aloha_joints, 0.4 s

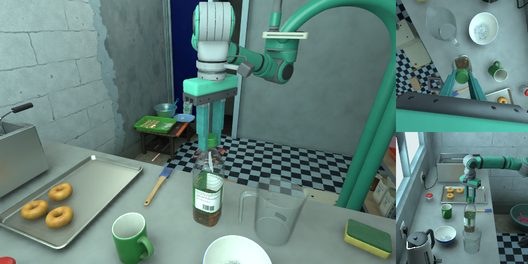R joints -51 106 -88 59 -77 100 -38, 190 715 1167, 0 0 -100, 50 86 0, 35. Camera 51 1186 1434, 31 -85 -44, -94 -34 1
[-0.891, 1.854, -1.531, 1.027, -1.345, 1.751, -0.671, 0.28]

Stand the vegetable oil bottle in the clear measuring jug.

[-0.915, 1.898, -1.519, 0.958, -1.325, 1.801, -0.679, 0.00]
